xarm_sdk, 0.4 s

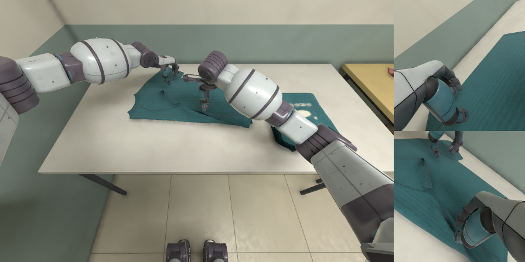R 702 -35 883, -30 -1 -95, 95 0 -30, 10, tips 21 43 153, 30 73 155, 6 73 154. L 935 150 885, 13 -7 -99, -87 47 -15, 50, tips 22 -22 153, 30 -93 155, 6 -93 154. Base. Head 0 56. Camera 184 1 1437, 56 0 -83, 0 -100 0
right.set_servo_cartesian([702.1, -35.5, 882.8, -162.3, 0.4, 90.0])
right.set_gripper_position(71)
right.move_thumb(21.1, 43.0, 153.4)
right.move_index(29.8, 73.1, 154.7)
right.move_middle(5.7, 73.5, 154.2)
left.set_servo_cartesian([935.2, 149.6, 884.6, -171.6, -0.2, -118.1])
left.set_gripper_position(358)
left.move_thumb(21.9, -22.5, 152.8)
left.move_index(29.7, -92.9, 154.5)
left.move_middle(5.6, -93.0, 154.4)
base.move(0.0, 0.0, 0.0)
head.move(0.1, 56.2)

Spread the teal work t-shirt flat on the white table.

right.set_servo_cartesian([712.5, 17.6, 870.8, -162.7, 0.2, 90.0])
right.set_gripper_position(72)
right.move_thumb(21.2, 42.7, 153.5)
right.move_index(30.0, 72.7, 154.3)
right.move_middle(5.7, 73.6, 154.1)
left.set_servo_cartesian([935.2, 149.4, 885.1, -171.6, -0.2, -118.1])
left.set_gripper_position(361)
left.move_thumb(21.7, -22.5, 152.8)
left.move_index(29.7, -93.0, 154.5)
base.move(0.2, 0.0, 0.0)
head.move(0.2, 56.1)
